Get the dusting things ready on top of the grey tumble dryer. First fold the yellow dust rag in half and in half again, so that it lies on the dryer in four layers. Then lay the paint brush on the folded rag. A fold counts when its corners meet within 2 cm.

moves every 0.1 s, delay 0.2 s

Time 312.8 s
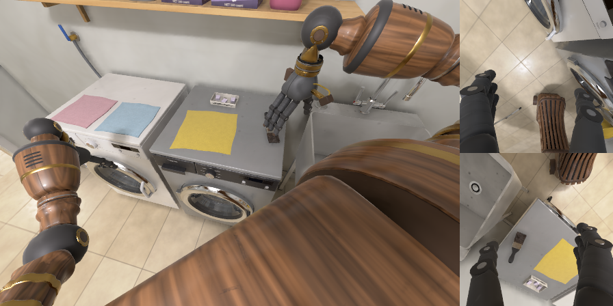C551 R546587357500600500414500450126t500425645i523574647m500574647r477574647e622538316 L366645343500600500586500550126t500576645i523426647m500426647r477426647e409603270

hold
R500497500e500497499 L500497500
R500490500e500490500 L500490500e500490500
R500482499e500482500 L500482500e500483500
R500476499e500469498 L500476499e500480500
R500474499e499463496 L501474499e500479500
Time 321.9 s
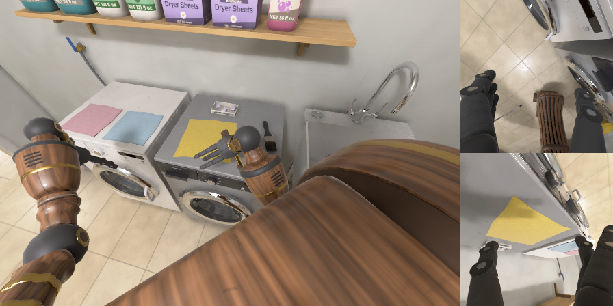C551 R490635364464580548420500440126t500424645i523603629m500574647r477603629e551639279 L366645343500600500586500550126t500576645i523426647m500426647r477426647e409603270

hold
R500500500
hold
Rt500501501m500498501
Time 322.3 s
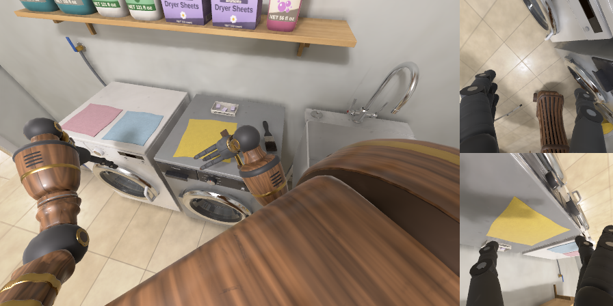C551 R490634364464580548420500440126t500424645i523603629m500574647r477603629e550639278 L366645343500600500586500550126t500576645i523426647m500426647r477426647e409603270

R501501501t500501500m500499500
R500502503499500500500t500503500m500498500
R499505505498500499500t500506502i500499501m500491503r500499501
R499506508497500498500t500503500i500500499m500497500r500500499
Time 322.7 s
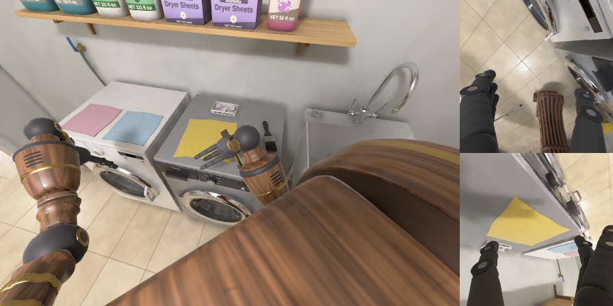C551 R490635364464580548420500440126t500426645i523603629m500572647r477603629e550639280 L366645343500600500586500550126t500576645i523426647m500426647r477426647e409603270

R499507509497500498500t500503501i500499500m500495501r500499500
R500508509497500498500t500509503i500497502m500487503r500497502
R500507508497500498500t500502499i500502498m500499499r500502498
R499507508497500498500m500501498
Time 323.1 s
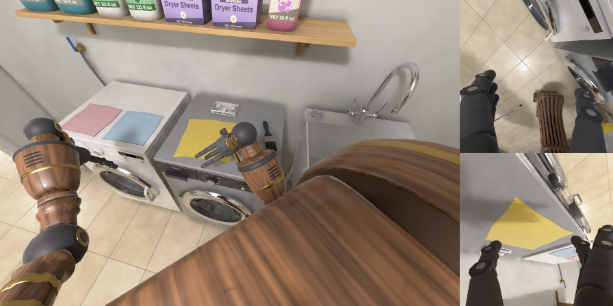C551 R490638367466583544420500440119t500430646i523599632m500566648r477599632e550638283 L366645343500600500586500550126t500576645i523426647m500426647r477426647e409602270

R499508509497500498500t500499498i500506495m500504497r500506495
R499508509497500498500t500501498m500500498
R499508509497500498500t500504499m500498499
R499507509497500498500t500505499m500496499
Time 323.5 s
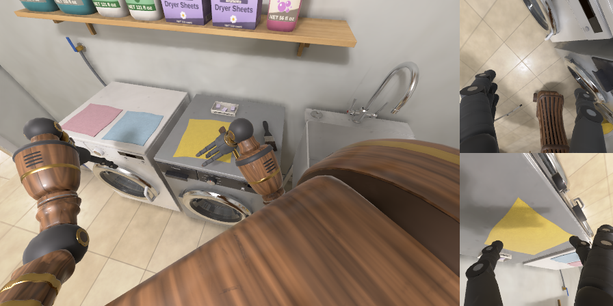C551 R490642372469587540420499440113t500433646i523601631m500564647r477601631e549637288 L366645343500600500586500550126t500576645i523426647m500426647r477426647e409602270

R500507509497500497500t500504500m500495500
R500507509497500497500t500503500m500495500
R499508508497500498500t500503500m500495500
R499508509497500498500t500507500m500495500
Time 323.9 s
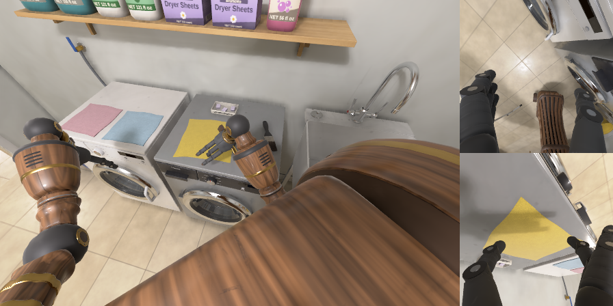C551 R489646376473590535420499440103t500438645i523602629m500559647r477602629e547636293 L366645343500600500586500550126t500576645i523426647m500426647r477426647e409603270

R499508509497500498500t500503500m500495500
R499507509497500498500t500507500m500494500
R500507509497500498500t500500501
R500508508497500498500t500507501i500498502m500486501r500498502
